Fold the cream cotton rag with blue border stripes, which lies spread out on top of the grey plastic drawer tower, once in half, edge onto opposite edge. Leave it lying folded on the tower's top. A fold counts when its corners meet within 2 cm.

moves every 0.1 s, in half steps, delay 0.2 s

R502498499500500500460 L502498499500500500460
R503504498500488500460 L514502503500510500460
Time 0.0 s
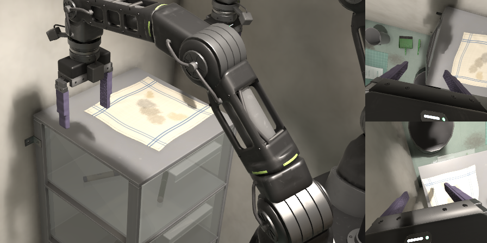C534 R536697601500600500436500424110e601611549 L459697537500600500565500576110e522622481

R503514498500472500460 L531508509500526500460
R506524499500454500500 L550514517500544500500
R506530499500440500460 L564520522500556500460
R506534499501434502460 L571524525500562500460
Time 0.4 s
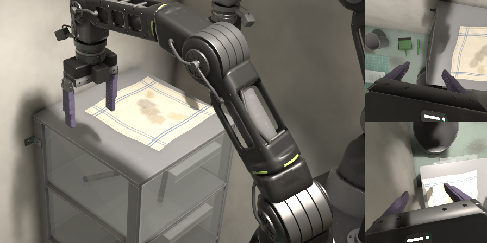C534 R536699601500600500448500415104e601611550 L463698539500600500575500567097e523621481

R506534499501432502460 L574524526500562500460
R506534499500432500460 L571526525500562500460
R504534500500432500460 L570530523500564500461
R502534499500432500463 L568534524500564500500
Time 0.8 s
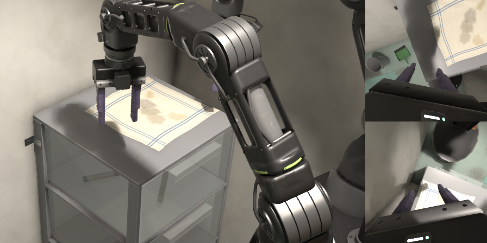C534 R537707601500600500497500400068e603612553 L478704545500600500597500525061e528618479

R503534498500432500500 L567534523500562500500
R503534498501432502500 L564538522502562499500
R504534500501432502500 L562544521502562499500
R503530498500440500500 L550544517500554500500
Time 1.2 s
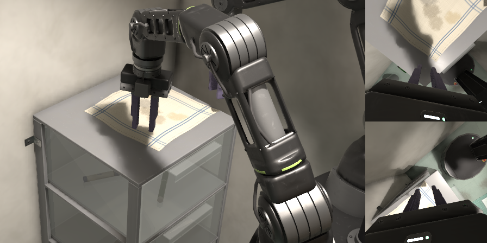C534 R538715601500600500548500412032e602614557 L493712550499600500597501476026e530616479

R502522499500454500500e491506505 L532538511500542500500
R501512497500472500500 L516524504500526500500
L506508499
hold
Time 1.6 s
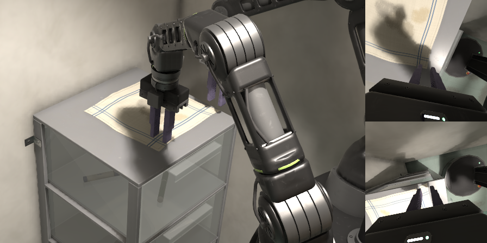C534 R538721601500600500579500439026e601615559 L502721554500600500581500441026e530618481

hold
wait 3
R502498496 L501496497
hold
hold
